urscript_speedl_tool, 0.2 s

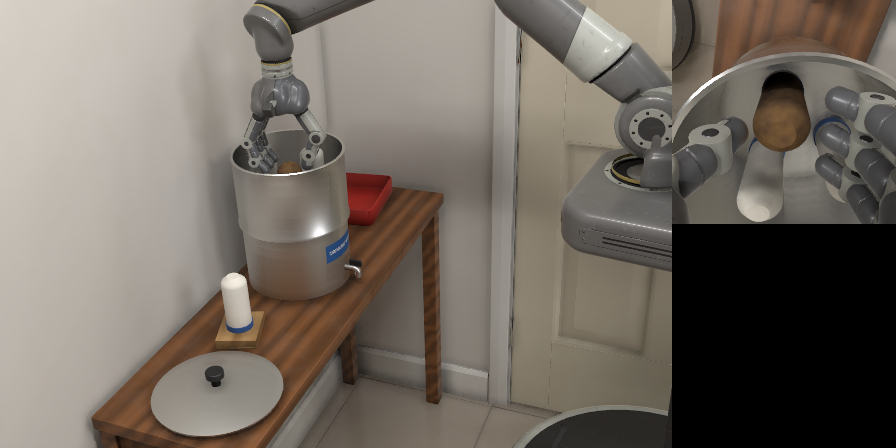R -145 680 1568, 0 100 -1, -97 1 23, 56, tips 0 -40 176, 30 39 178, 0 39 178, -30 39 178. Base. Camera 1640, -3 47 88, 100 7 0

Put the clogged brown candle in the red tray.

speedl(in_tool([-0.003, -0.002, 0.067, 0.00, 0.00, 0.00]), a=5)
rq_move(159)
set_thumb([0.000, 0.000, 0.000])
set_index([0.000, 0.000, 0.000])
set_middle([0.000, 0.000, 0.000])
set_ring([0.000, 0.006, -0.003])
set_base([0.000, 0.000, 0.00])
